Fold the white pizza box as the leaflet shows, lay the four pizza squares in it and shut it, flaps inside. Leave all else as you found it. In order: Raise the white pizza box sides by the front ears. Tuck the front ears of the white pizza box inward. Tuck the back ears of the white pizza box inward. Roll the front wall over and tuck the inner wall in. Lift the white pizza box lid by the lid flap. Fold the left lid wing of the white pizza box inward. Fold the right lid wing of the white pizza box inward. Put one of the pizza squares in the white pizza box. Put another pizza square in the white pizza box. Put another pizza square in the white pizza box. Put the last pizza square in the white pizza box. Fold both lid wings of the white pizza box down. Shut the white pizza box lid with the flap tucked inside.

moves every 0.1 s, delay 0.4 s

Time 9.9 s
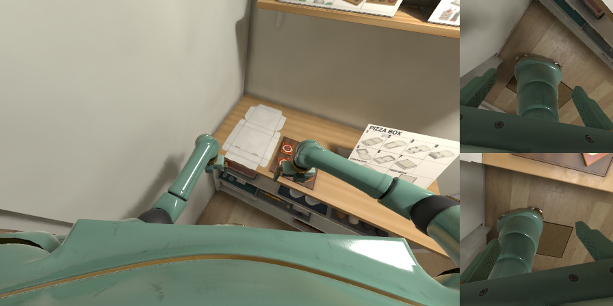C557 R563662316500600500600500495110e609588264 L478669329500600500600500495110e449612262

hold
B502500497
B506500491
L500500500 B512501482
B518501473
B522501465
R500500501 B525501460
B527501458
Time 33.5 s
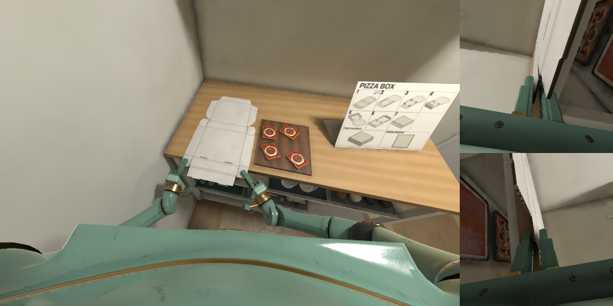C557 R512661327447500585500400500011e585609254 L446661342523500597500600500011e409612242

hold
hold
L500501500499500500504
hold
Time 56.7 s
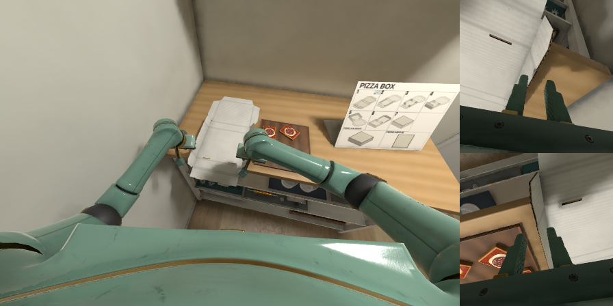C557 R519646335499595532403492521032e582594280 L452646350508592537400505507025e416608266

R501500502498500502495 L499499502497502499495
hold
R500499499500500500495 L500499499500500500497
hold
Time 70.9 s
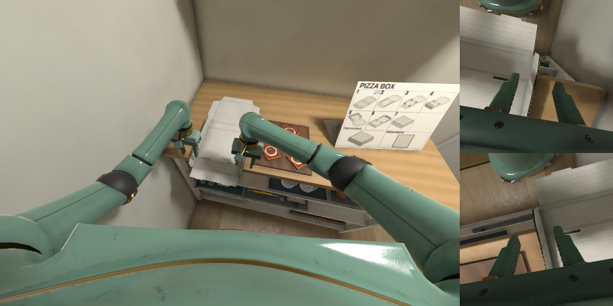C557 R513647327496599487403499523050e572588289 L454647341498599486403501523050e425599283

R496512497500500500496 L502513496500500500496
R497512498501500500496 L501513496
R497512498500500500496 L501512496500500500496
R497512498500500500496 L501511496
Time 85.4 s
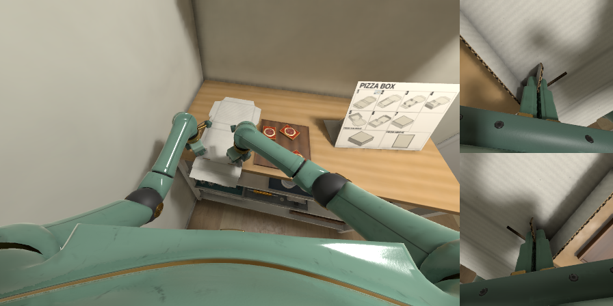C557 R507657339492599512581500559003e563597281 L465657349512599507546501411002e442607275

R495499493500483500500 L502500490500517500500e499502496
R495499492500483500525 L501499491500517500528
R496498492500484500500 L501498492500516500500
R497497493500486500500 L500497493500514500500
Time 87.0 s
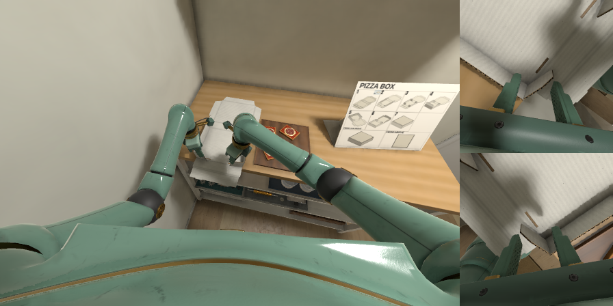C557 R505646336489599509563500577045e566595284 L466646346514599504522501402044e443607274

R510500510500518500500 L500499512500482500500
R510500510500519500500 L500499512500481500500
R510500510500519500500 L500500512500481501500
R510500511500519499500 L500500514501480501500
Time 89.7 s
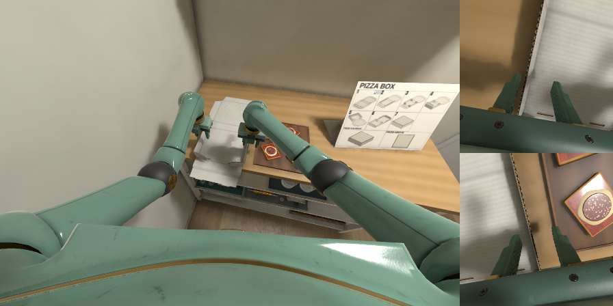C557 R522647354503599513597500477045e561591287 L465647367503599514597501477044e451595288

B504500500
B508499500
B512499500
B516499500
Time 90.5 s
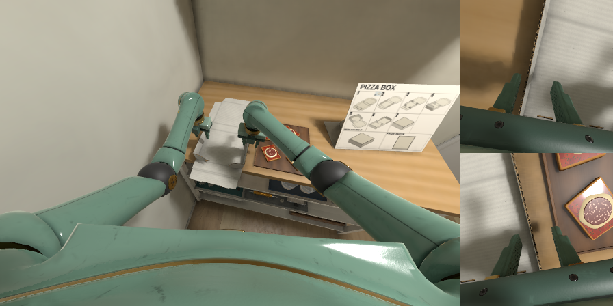C557 R522647354503599513597500477045e561591288 L465647367503599514597501477044e451595288

B527498500
B526498500
B525498500
B524499500
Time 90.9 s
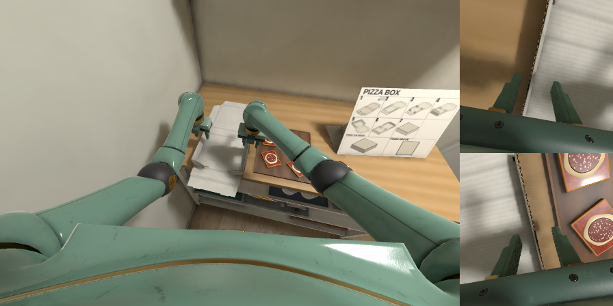C557 R522647354503599513597500477045e562591287 L465647367503599514597501477044e452595288

B522499500
B519499500
B515499500
B511499500
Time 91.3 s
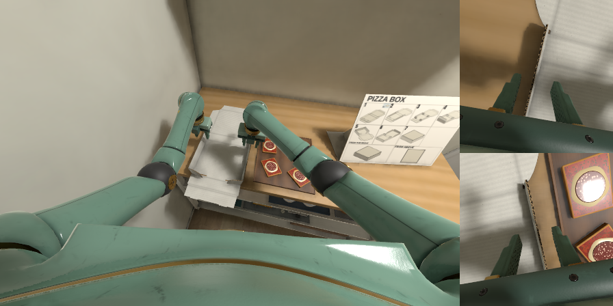C557 R522647354503599513597500477045e561591287 L465647367503599514597501477044e451595288

B507499500
hold
hold
hold
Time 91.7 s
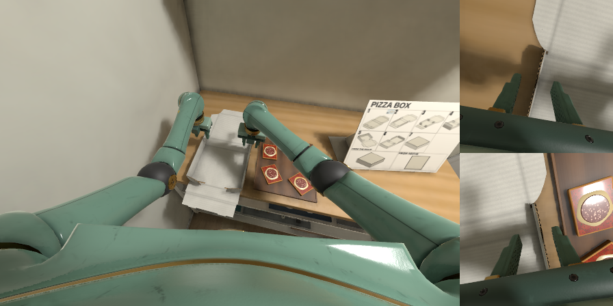C557 R522647354503599513597500477045e561591287 L465647367503599514597501477044e451595288

R501504500500500500497 L501504501500500500497
R502509501500501500506 L502509502500501500496
R502512501500501500506 L503511503
R502512501500500500506 L503510503500501499496
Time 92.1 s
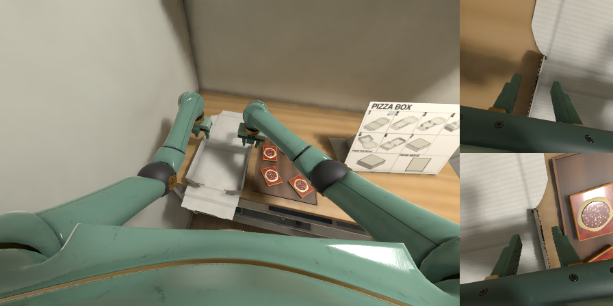C557 R522647354503599513597500477045e561591287 L465647367503599514597501477044e451595288

R502511501501500500507 L503509503
R502510501501501500506 L503510502500500499496
R501508500500501500506 L503508501500500500500
R499506500500500500506 L502506500500500500496
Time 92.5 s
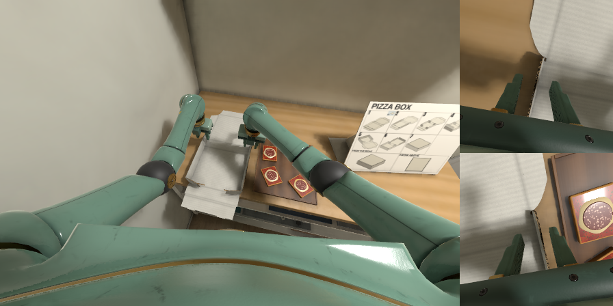C557 R522650354504599513597500476038e561592287 L466650368503599514597501476040e451594289

R498504500500500500506 L502504499
R499504500500500500506 L501504499500500500496
R498502500500500500506 L501503499
R498500500500500500506 L502501500501500500496
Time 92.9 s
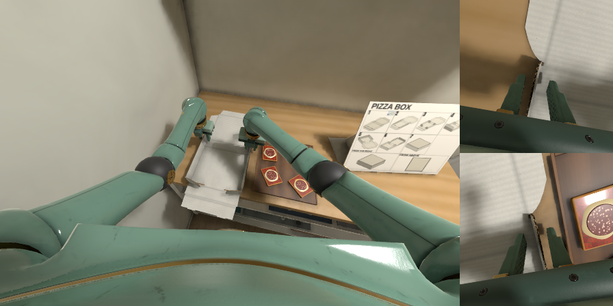C557 R523655355504599513597500475031e560592287 L467655369504599513597500475032e451593291

R499499500500500500506
R500499500500500500506 L501499499500500500496
R500500500500500501506
R500500500500500501506 L500499499500500500496
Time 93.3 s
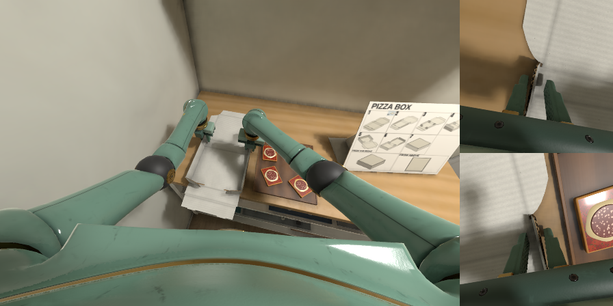C557 R522657355504599513597500476023e559592287 L468656369504599513597500475024e451592291

R500500499500500500506
R499499499500500500506 L500500500500500500497
R499499499500500500506
R500499500500500500506 L500499500500500500497
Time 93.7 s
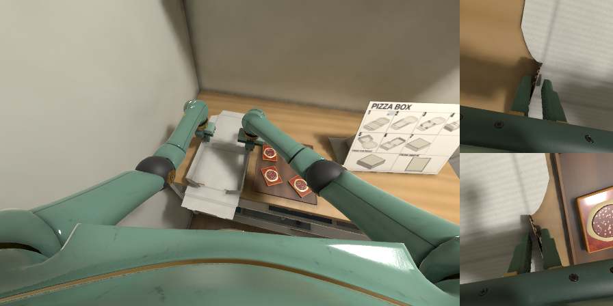C557 R522656355503599513597500476015e558591287 L468656369504599514597500475017e451593291

R500500500500500500506
R500500500500500500506 L500500499500500500497
R500499499500500500506
R500499499501500500506
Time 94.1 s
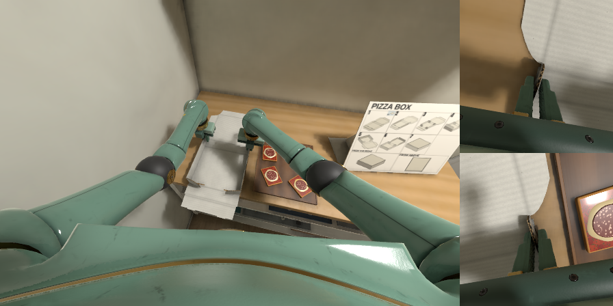C557 R522656355503599513597500476008e559592287 L468656369504599514597500475010e451592291

hold
R500500500
L500499499500501500506
R499499501500497500500 L501499499500503500500
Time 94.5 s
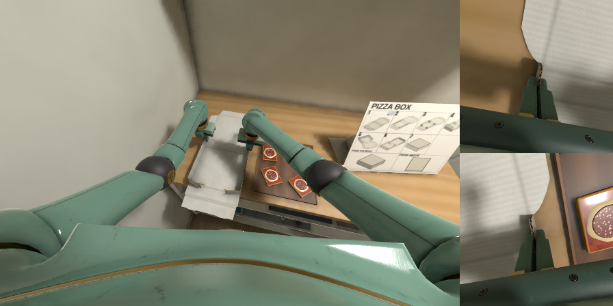C557 R522656355503599513597500476003e559591287 L468656369503599514597500475002e451593291

R498499501500494500500 L502500499500506500500
R496499500500490500500 L503500499500510500500
R495500500500487500500 L504499498500513500500
R495500500500484500500 L504499498500516499500
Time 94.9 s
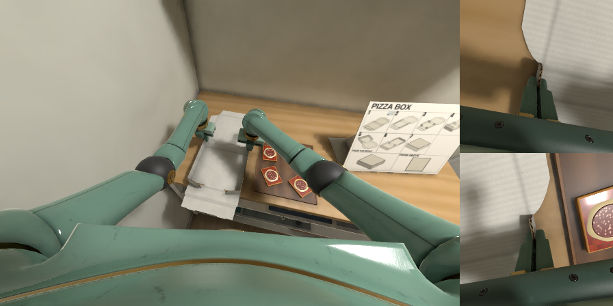C557 R522656355503599513597500476003e559592287 L468656369504599514597500475002e451593291

R495499500500482500500 L505500498500518499500
R495499499500481501500 L504500498500519500500
R495499499500481501500 L504500497500519500500
R495500498500481500500 L504500496500519500500
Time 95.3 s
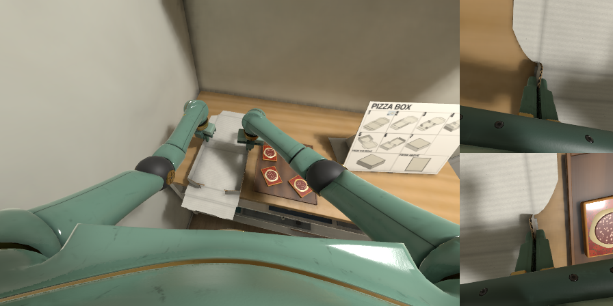C557 R521656355502599513599500489003e559591288 L469656368505599513593500462002e450593291

R495500498500481500500 L504500495500519500500
R495500498500481500500 L504500495500519500500
R495500498500481500500 L503500496500519500500
R496500497500481500500 L503500496500519499500
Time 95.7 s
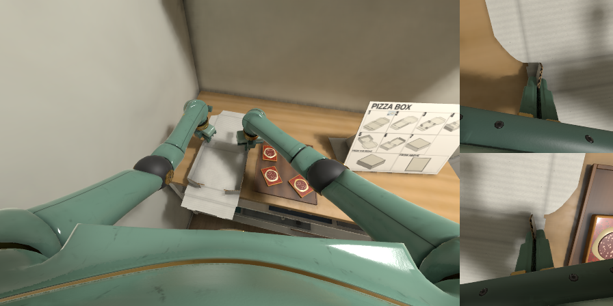C557 R519656355498599513599500516003e559591288 L471656368509599511579500439002e449592291

R496499497500481500500 L502500496500519499500
R496499497500481500500 L502500496500519500500
R496500497500480500500 L501500495500520500500
R497500497500480500500 L501500495500520500500
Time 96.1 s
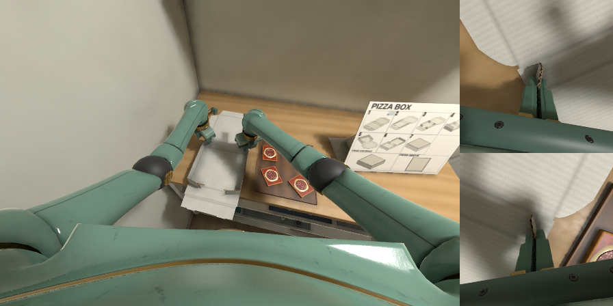C557 R517657355494599512591500542003e560590288 L472656366511599509559500420002e449593292

R497499496500481500500 L501500495500519500500
R497499496500481500500 L501500495500519501500
R497500496500481500500 L501500494500519501500
R498500496500481500500 L500500494500519500500
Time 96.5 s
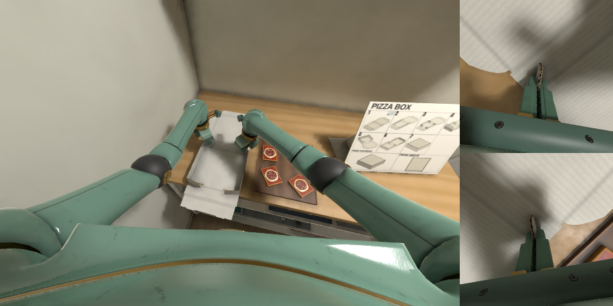C557 R515656353491599510575500566003e560590288 L473656364514599505535500406002e448592292

R498499495500481500500 L499499495500519500500
R499499495500481500500 L499499495500519500500
R499499495500481499500 L499500495500519500500
R499500495500481499500 L498500495500519500500
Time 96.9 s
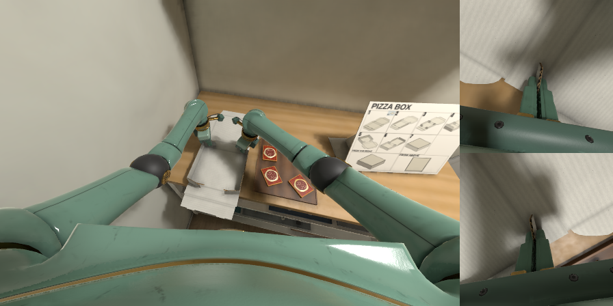C557 R514656352488599508554500584003e561590289 L474656362514599501508500400002e447592292

R499500495500481499500 L498500495500519501500
R500500495500481499500 L498500495500519501500
R501500494500480499500 L498499496500520500500
R501500494500480500500e503496503 L497499496500520500500
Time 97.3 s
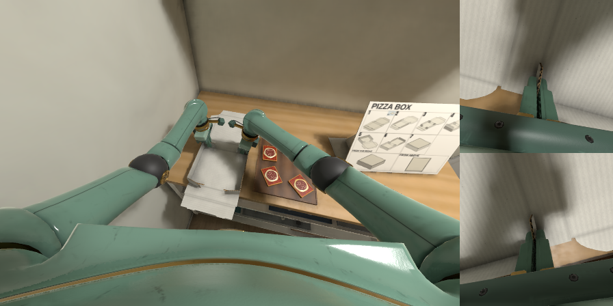C557 R513656350486599504529500596003e561590289 L474656360514599497480500402002e446592292

R501499495500482500500 L497499496500518500500
R501500497500489499500 L498499498500511501500
L499500499
hold
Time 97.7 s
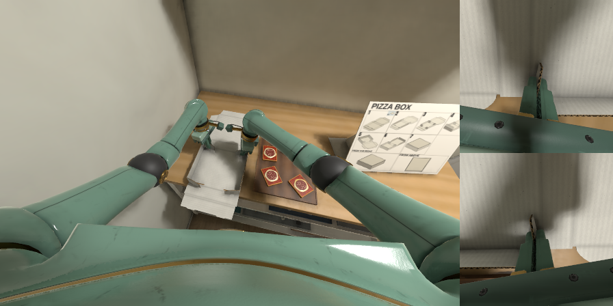C557 R513656348486599500501500600003e561589289 L473656358513599493454500411002e446592293

hold
R501499499500499500500 L499499499500501500500
R501499498500493500500 L498499498500507500500
R501499496500487500500 L498499497500513501500
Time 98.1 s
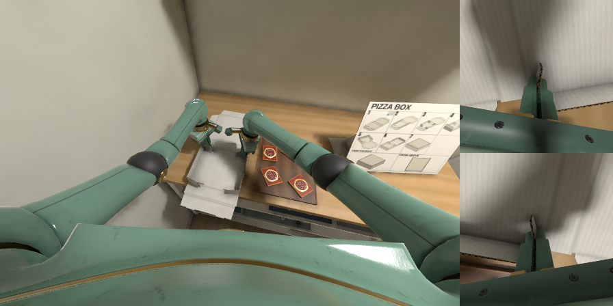C557 R513657347486599498484500599003e562588290 L472656357512599491439500421002e446591294

R502499496500485499500 L497499497500515501500
R502500496500486499500 L497499497500514500500
R501500497500488500500 L497500498500512500500
R501500497500490500500 L497500498500510501500
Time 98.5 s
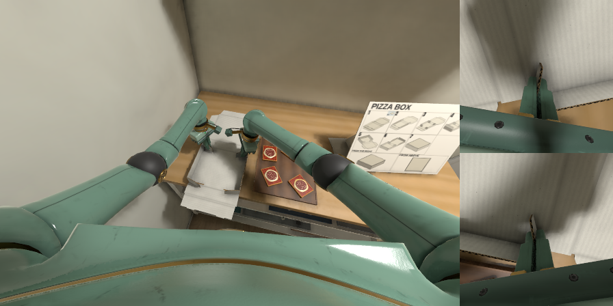C557 R513657347486599497478500598003e562588290 L472656357511599490434500425002e445591293

R501499498500493500500 L498499498500507501500
R500499498500496499500 L498499499500504500500
R500499499500498499500
hold
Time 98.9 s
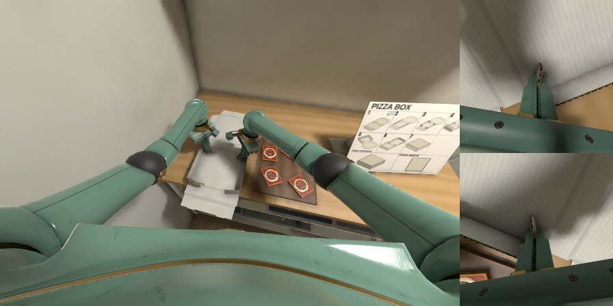C557 R514657345487599495460500591003e562588290 L471657356509599488421500439002e445591294

hold
hold
L500500499
hold
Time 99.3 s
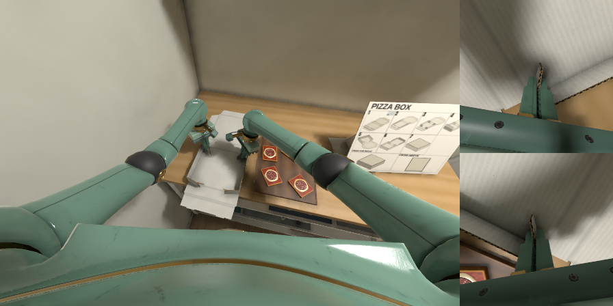C557 R514656345488599494455500589003e562588290 L471656356509599488418500443002e445591294

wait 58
R500500501500505500490 L501500501500495501490
R499500502500511500514 L503500502500489501515
R498500505500515500513 L504500504500485500512
R498500507500517500516 L505499505500483500518
R498500508500517500500 L505499506500483500500
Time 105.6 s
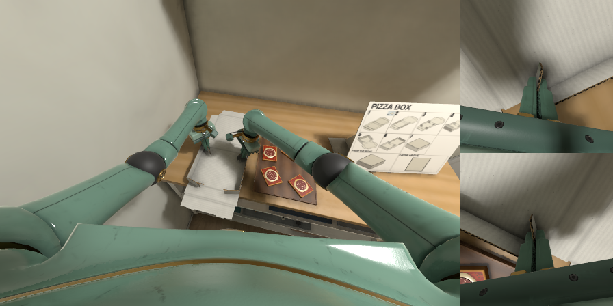C557 R514656345488599494455500590003e562588290 L471657356509599488418500442002e445591294

R498499508500517500524 L506499507500483500516
R499498508500516500500 L505498506501484500500
R501496507500514500500 L503496505501486500500
R501491503500508500500 L501491503500492500500
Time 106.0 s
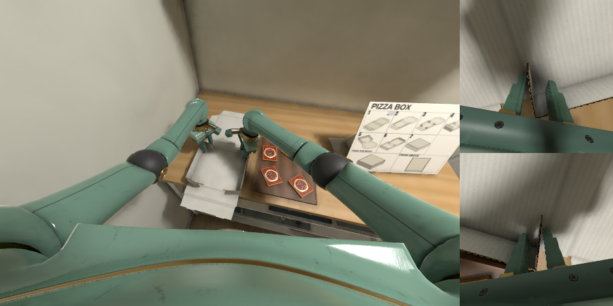C557 R513657347487599497476500597032e561588290 L472657357510599490433500426032e446590294

R501485501 L501485501
R500480499501498500500 L500480499500503500500
R499478498501494500500 L499478497500506500500
R499479496500490500500 L499480496500510500500
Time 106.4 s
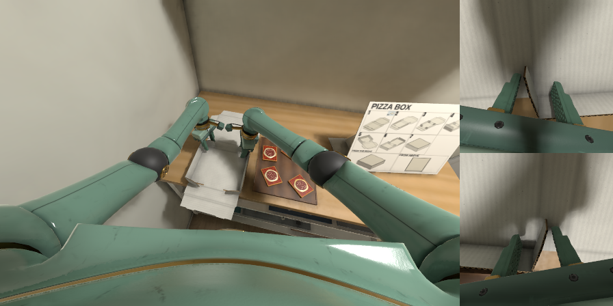C557 R513656350486599499497501600045e559587291 L474656360512599493450500413045e447589295

R499483496499487499504 L499483494500511500504
R499490496500487499500 L498489485502506500500
R498496495500488499510 L496494475503498499500
R499500493501489499500 L494497469504494498500
